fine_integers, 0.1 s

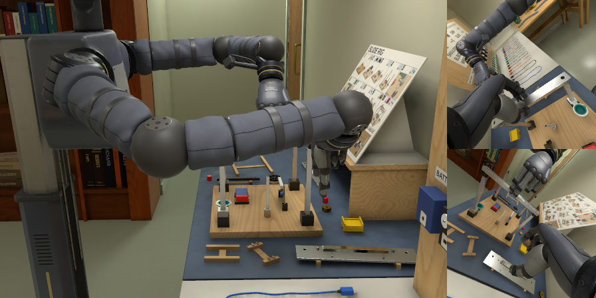R 568 -281 1023, 1 17 -99, 4 98 17, 41, tips 15 8 125, 15 86 126, 6 43 74, -10 40 66, -22 39 59. L 474 -119 1072, 0 -3 -100, 5 100 -3, 15, tips 15 -30 124, 24 -61 125, 6 -60 125, -10 -43 56, -22 -42 51. Base. Camera 362 -1112 1362, 1 95 -30, 100 -2 -2
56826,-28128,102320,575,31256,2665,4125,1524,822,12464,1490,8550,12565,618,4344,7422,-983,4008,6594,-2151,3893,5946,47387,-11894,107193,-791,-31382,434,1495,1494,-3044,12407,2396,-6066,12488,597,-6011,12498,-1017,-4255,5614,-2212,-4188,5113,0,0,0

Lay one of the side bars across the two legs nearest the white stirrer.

56817,-28103,102333,575,31255,2659,4098,1504,855,12456,1485,8569,12564,619,4345,7433,-986,4011,6628,-2055,3900,5922,47340,-11839,106976,-794,-31386,436,35,1589,-4566,11996,2225,-5367,12258,578,-5023,12007,-1051,-4201,5595,-2175,-4194,5110,0,0,2
